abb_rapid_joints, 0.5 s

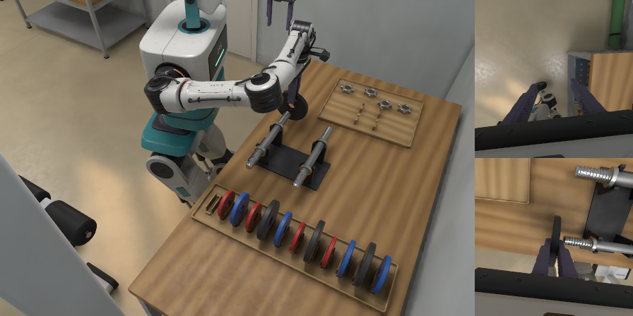R joints 106 9 -91 92 106 -90 100, 402 29 140, 0 0 -100, -28 -96 0, 15. L joints 108 103 -83 119 -81 113 -82, 270 481 158, 0 0 -100, 98 -17 0, 75. Torso joints 333. Base. Camera 470 -989 988, -17 63 -76, 97 25 -1
T_ROB_R: MoveAbsJ [105.8,8.7,-91.4,92.4,105.5,-90.2,99.9], vmax, fine, tool0;
T_ROB_R: g_MoveTo 14.9;
T_ROB_L: MoveAbsJ [107.7,102.7,-82.6,119.3,-80.9,113.2,-81.8], vmax, fine, tool0;
T_ROB_L: g_MoveTo 74.6;
Set_torso [333.2];
Set_base [0.0,0.0,0.0];

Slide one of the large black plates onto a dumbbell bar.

T_ROB_R: MoveAbsJ [103.3,9.3,-91.2,93.8,103.1,-89.8,100.7], vmax, fine, tool0;
T_ROB_R: g_MoveTo 0.0;
T_ROB_L: MoveAbsJ [107.6,103.0,-82.8,119.5,-81.0,113.0,-81.9], vmax, fine, tool0;
Set_torso [334.9];
